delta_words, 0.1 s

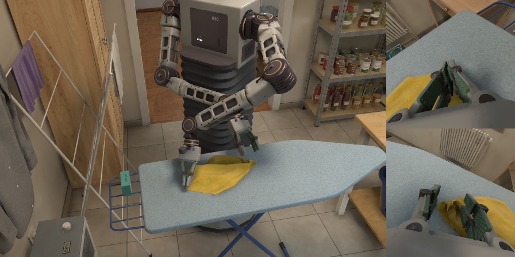R 213 960 1141, 36 58 -73, -90 1 -43, 55. L -59 1007 1001, -13 74 -66, -98 -1 19, 2. Camera 1917, -2 59 81, 100 3 0

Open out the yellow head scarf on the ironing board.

R right 0 tipaway 0 L right 2 up 11 near 3 tipaway 0 open 2
